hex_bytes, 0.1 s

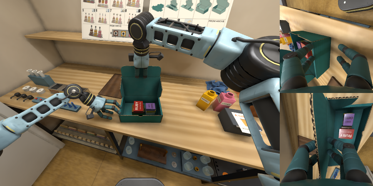R 7 262 418, 0 96 26, -1 26 -96, 2, tips 18 -10 131, 19 8 132, -19 9 130, -19 -10 131. L -142 438 308, 68 73 1, -73 68 0, 61, tips 19 37 131, 19 -41 131, -19 -40 131, -19 37 131. Base. Head 0 43. Camera 495, 0 68 73, 100 0 0

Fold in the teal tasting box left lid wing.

800800800800800800D708007DD8018008287FB8008218028007DE80280080080080080080095C80080080080080C800800800800800800800800800800800800
